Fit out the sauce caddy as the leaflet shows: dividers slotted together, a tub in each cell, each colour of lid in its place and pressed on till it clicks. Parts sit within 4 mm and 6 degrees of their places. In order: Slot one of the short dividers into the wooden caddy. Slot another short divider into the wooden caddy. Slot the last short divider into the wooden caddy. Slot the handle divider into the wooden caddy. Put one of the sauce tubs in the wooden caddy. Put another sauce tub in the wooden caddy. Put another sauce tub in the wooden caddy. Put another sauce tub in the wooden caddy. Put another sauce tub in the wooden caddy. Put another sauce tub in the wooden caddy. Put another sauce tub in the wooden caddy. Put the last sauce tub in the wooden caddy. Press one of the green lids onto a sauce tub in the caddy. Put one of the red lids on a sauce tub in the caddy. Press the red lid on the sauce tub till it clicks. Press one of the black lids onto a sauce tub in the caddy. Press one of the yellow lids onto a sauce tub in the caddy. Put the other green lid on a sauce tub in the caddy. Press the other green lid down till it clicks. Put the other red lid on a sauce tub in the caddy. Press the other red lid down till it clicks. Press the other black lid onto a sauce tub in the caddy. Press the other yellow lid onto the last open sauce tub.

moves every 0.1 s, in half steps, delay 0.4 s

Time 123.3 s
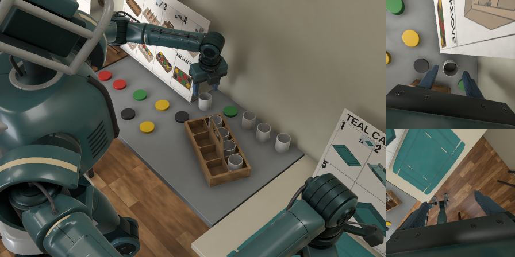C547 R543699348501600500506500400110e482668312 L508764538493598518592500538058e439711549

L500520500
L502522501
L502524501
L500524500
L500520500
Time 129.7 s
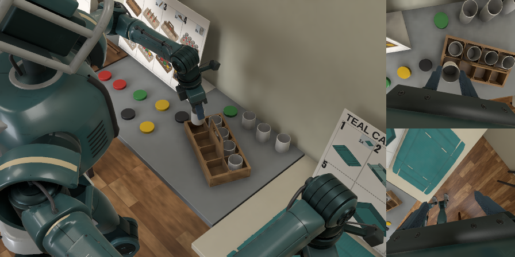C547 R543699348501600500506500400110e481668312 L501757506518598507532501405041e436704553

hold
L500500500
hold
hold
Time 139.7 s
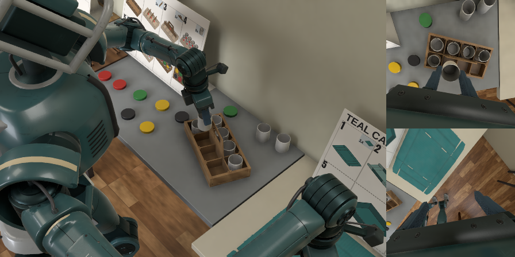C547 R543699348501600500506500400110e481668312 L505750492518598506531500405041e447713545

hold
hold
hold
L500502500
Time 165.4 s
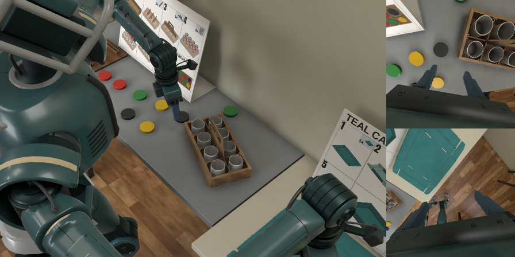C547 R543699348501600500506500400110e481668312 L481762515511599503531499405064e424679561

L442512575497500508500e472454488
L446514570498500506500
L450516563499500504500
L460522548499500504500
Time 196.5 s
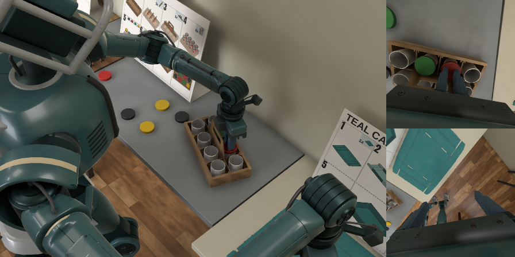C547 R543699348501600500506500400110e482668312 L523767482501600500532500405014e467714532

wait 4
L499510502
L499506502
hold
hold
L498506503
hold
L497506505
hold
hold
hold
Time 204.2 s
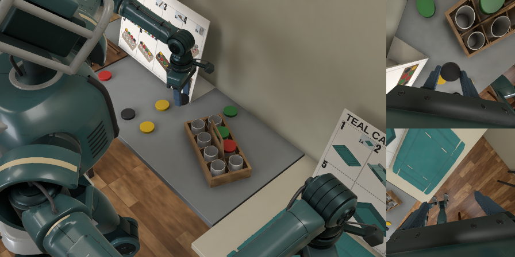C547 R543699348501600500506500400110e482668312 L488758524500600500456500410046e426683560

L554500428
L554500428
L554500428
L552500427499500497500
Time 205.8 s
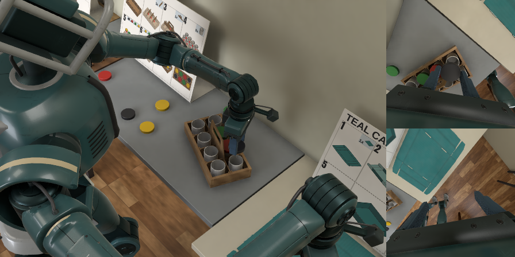C547 R543699348501600500506500400110e482668312 L527756470500600500456500410046e476711524

hold
L500510500
L501520498
L501528498502500501500
L501530498
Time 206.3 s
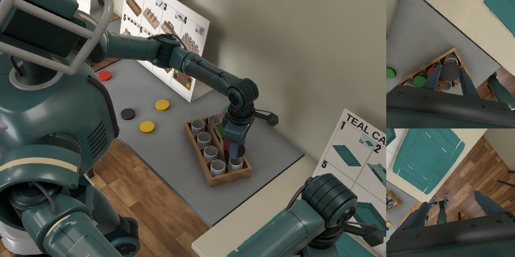C547 R543699348501600500506500400110e482668312 L527758469501600500456500410046e476712524

L498528499
L498522499
L500512500
hold
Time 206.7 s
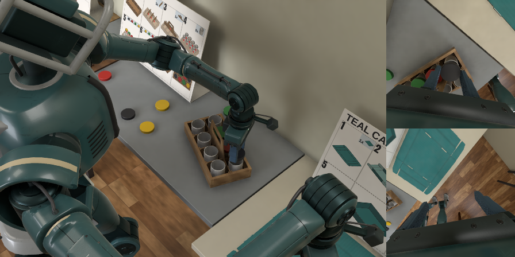C547 R543699348501600500506500400110e482668312 L527762469500600501456500410046e476713523

hold
L500500500
hold
hold
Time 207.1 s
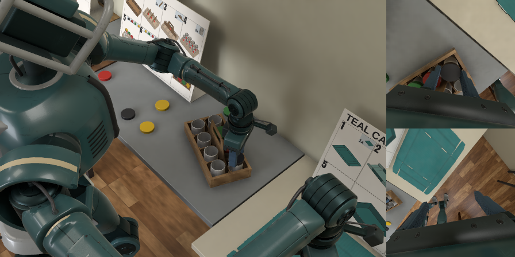C547 R543699348501600500506500400110e482668312 L527766469500600501456501410046e475715522

hold
L501502498
hold
L500502500499500502500
L500502500
L500504500
L501504498
L500504500
L500504500
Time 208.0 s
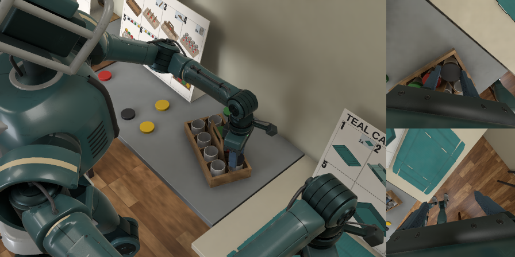C547 R543699348501600500506500400110e482668312 L527767469500600501456500410046e475715522

hold
L500504500
hold
L500504500
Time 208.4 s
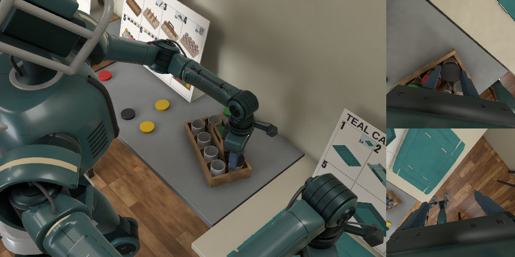C547 R543699348501600500506500400110e482668312 L527767469499600500456500410046e475715522

hold
L500504500
L500504500
L500506500
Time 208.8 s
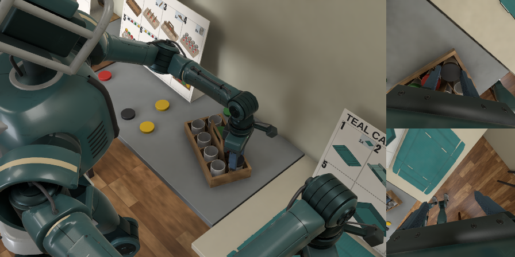C547 R543699348501600500506500400110e482668312 L527768469499600500456500410046e475715522

hold
L500506500
L500508500
hold
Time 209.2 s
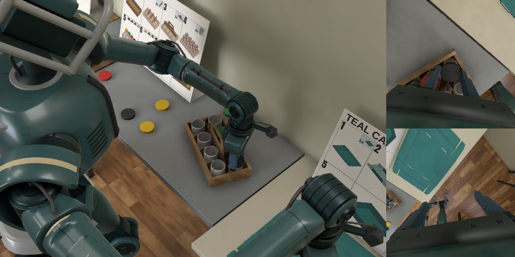C547 R543699348501600500506500400110e482668312 L527769469499600500456500410046e475715522

L500510500
L500512500
L499514502
hold
L502502501
hold
L500502500
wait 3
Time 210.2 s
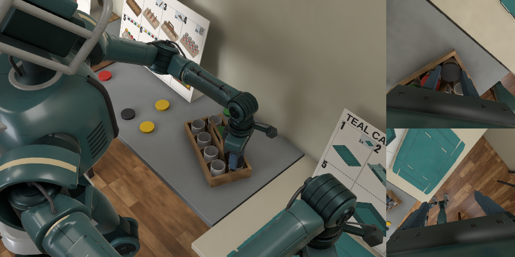C547 R543699348501600500506500400110e482668312 L528769468499600500456500410046e475716521

L499502502500500500514
L499502502500500500505
hold
L500492500
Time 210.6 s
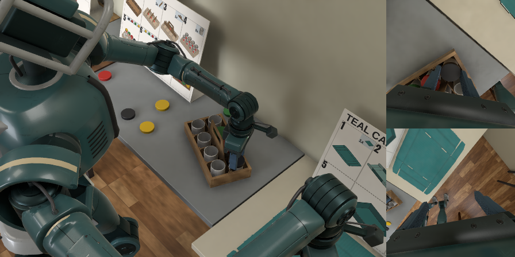C547 R543699348501600500506500400110e482668312 L528769468500600500456500410046e475716521

L500484500
L500476500
L500468500
L500458500
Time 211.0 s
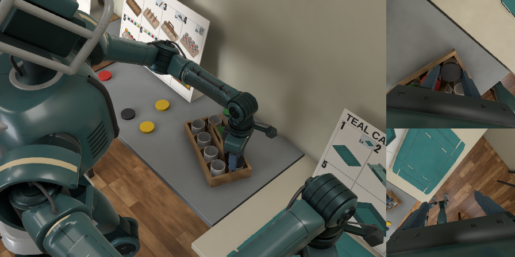C547 R543699348501600500506500400110e482668312 L527769469500600500456500410051e475716522

L500450500
L496444507500492500500
L487444515500480500511
L474462531500472500500
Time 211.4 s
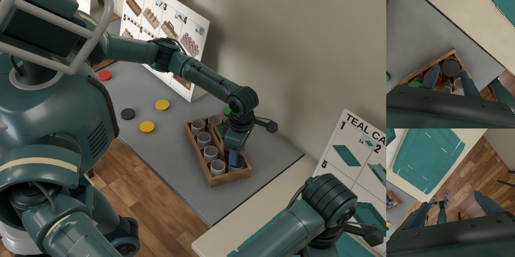C547 R543699348501600500506500400110e482668312 L527763469500600500456500410051e475714522

L463484547500468500500
L456498557499466502500
L454502558499464502500
L453504555502464501500
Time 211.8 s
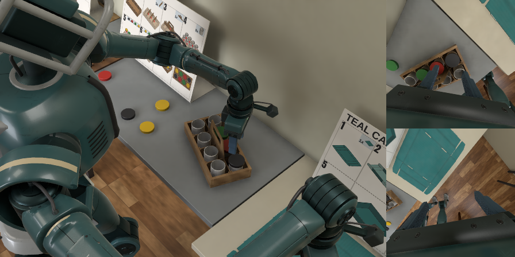C547 R543699348501600500506500400110e482668312 L526751471500600500465500406059e476711525

L454504558502464501500
L455504559500464500500
L456502557500464500500
L455502556500466500500
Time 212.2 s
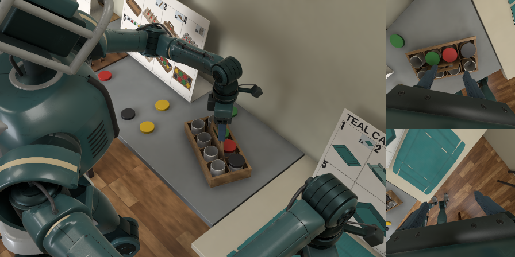C547 R543699348501600500506500400110e482668312 L516750483500600500490500400062e466711535

L455504556499466502500
L454504558499464502500
L456502557500464500500e439450541
L455502559502464501500
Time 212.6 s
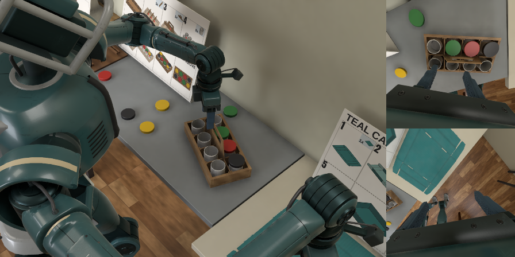C547 R543699348501600500506500400110e482668312 L507751494500600500514500401062e453708545

L455502556502466501500
L455502556500466500500
L454502558500464500500
L454502558500464500500
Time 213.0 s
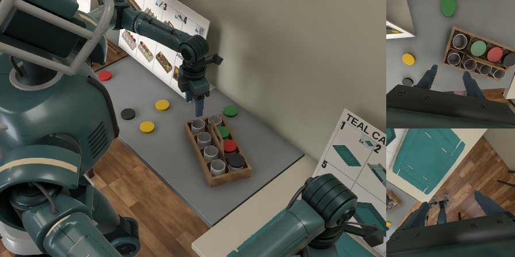C547 R543699348501600500506500400110e482668312 L496752508500600500543500410062e439700554

L456504557500464500500
L457514553499466502500
L458526551499464502500
L464538546500464500500
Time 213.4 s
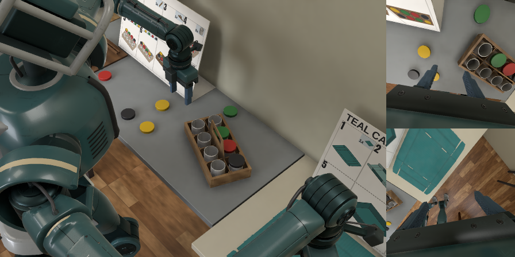C547 R543699348501600500506500400110e482668312 L486752520500600500566500425062e426684560

L470548538500468500500
L477552528500480500500
L482550519
L488544511
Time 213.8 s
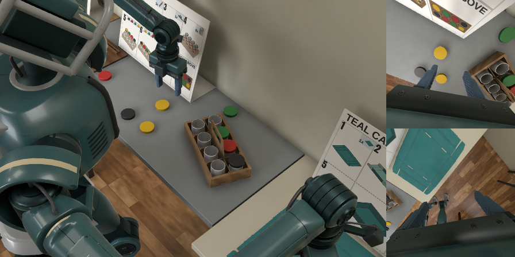C547 R543699348501600500506500400110e482668312 L477756532500600500584500445062e418667561

L492536509
L493526507
L494520506
L499512502
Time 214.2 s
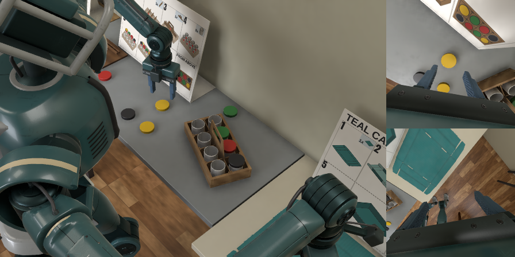C547 R543699348501600500506500400110e482668312 L473767537500600500590500456062e418665560

hold
hold
hold
hold
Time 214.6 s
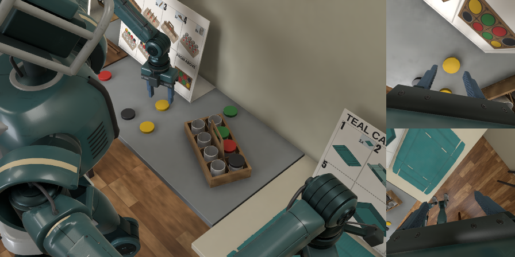C547 R543699348501600500506500400110e482668312 L471772538500600500590500456062e419668561

L501504503
L502510504
L503518502500498500500
L503520499
L500522500
L502522501
